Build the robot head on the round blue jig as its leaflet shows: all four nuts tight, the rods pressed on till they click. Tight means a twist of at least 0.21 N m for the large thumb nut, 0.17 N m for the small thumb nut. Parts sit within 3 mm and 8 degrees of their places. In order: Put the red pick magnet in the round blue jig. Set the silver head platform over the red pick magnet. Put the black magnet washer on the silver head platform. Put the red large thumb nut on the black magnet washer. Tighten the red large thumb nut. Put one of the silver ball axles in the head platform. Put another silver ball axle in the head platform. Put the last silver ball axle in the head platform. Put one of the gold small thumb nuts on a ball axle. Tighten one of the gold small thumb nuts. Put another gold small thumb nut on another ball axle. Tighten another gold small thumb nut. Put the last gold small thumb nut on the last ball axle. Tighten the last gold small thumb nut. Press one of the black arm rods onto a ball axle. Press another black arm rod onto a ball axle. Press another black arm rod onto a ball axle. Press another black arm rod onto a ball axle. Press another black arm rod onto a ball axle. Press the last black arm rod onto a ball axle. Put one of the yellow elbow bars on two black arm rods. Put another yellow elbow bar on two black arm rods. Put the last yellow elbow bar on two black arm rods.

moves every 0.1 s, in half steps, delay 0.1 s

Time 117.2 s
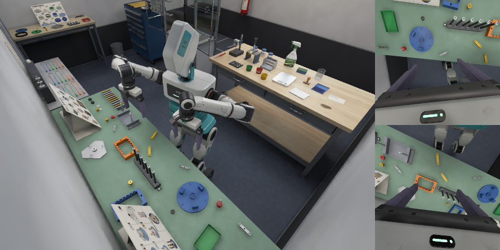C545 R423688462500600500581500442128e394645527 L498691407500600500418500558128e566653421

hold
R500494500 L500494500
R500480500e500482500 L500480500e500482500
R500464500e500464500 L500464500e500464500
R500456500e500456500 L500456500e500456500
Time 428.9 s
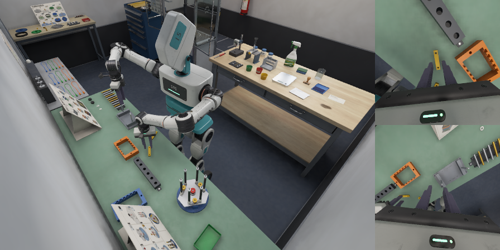C545 R388708512500600500503500600037e380650586 L433758452499600500401499486030e496667418

L502542497
L501542498
L500536500
L499524502
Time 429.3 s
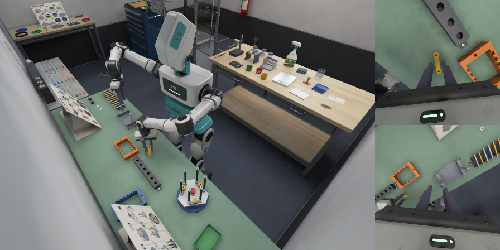C545 R388708512500600500503500600037e380650586 L434767451500600500401500486030e495672418

L499512502
L500504500
hold
L501500498500500500471
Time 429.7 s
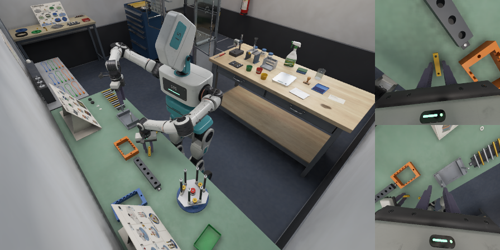C545 R388708512500600500503500600037e380650586 L433770452500600500401500485030e494673418

hold
L500500500
hold
hold
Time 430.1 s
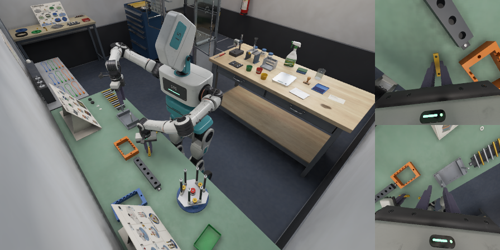C545 R388708512500600500503500600037e380650586 L433770452500600500401500485015e494673418

hold
L500496500
L500480500
L500460500
L500444500
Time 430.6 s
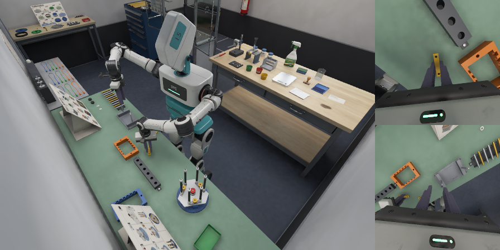C545 R388708512500600500503500600037e380650586 L433765452499600500401499486015e495671418

L500434500e506456502
L500442500e506462502
L500456500
L500476500
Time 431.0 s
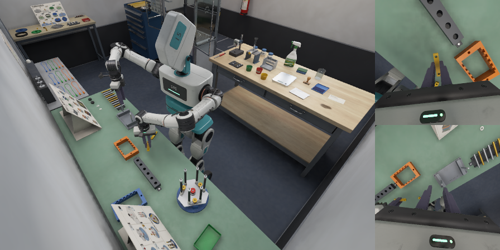C545 R388708512500600500503500600037e380650586 L433753452499600500401499485015e497663418

hold
hold
hold
L501474498500494500500
L501446498500488500500
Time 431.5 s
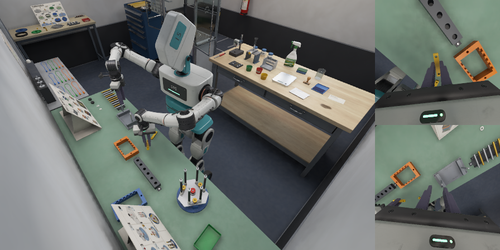C545 R388708512500600500503500600037e380650586 L434752452500600500401500485015e497662418

L503418492500482500500
L510404483501476498500
L520400465501470498500
L530408445498466499500
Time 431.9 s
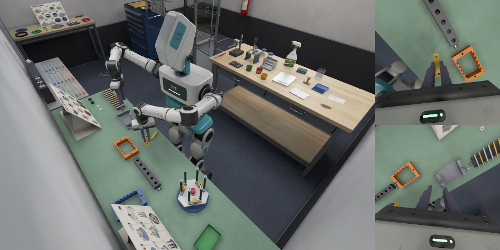C545 R388708512500600500503500600037e380650586 L435733449499600500405500470015e504652417

L540424425498464499500e565462485
L546444412501462498500e570474482
L552466404501460498500
L556480400498458499500
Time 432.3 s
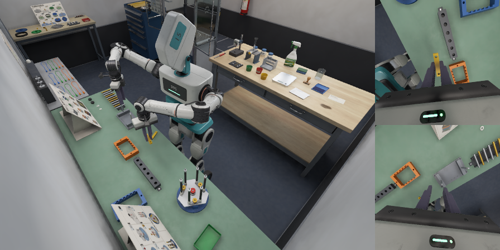C545 R388708512500600500503500600037e380651586 L444718432500600501417500444015e519647412

L557486398498456499500
L560486397498456499500
L563488400498456499500e566502491
L567488405500456500500e561502495
